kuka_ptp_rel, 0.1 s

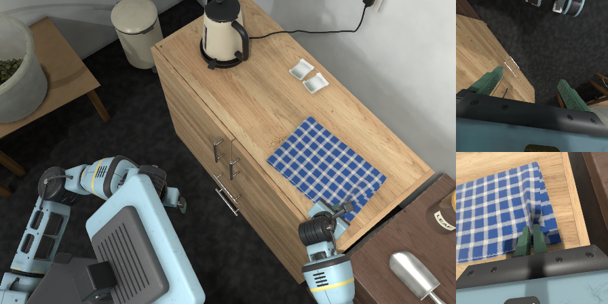R joints 116 97 -69 118 56 -75 -117, 500 -593 536, 55 -44 -71, -62 -79 1, 8. L joints 135 -3 -64 91 97 -115 97, 426 -70 607, 0 0 -100, 0 100 0, 110. Torso joints 204. Camera 121 -319 1767, 39 6 -92, 12 -99 -2

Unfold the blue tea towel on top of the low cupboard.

R: PTP_REL {A1 0.45, A2 -0.54, A3 1.19, A4 -0.03, A5 0.07, A6 -1.26, A7 -0.36}
R: GRIP(6.0)
